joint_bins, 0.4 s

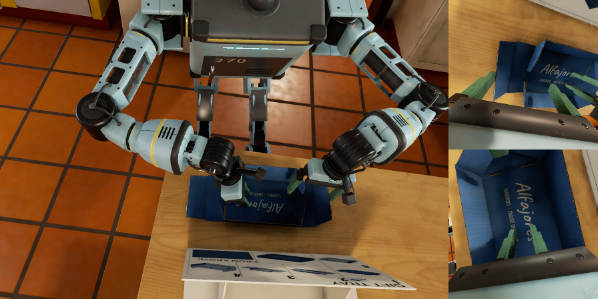R joints 106 30 -80 103 83 -70 -14, 505 -26 17, 4 43 -90, 100 -10 0, 30. L joints 113 38 -76 101 90 -91 57, 521 143 69, -2 -18 -98, -10 -98 18, 110. Torso joints 332. Base. Camera 982 -192 942, -56 11 -82, 6 99 9

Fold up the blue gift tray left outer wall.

128 128 128 128 128 128 128 70 116 145 148 128 157 153 108 255 129 128 128 128
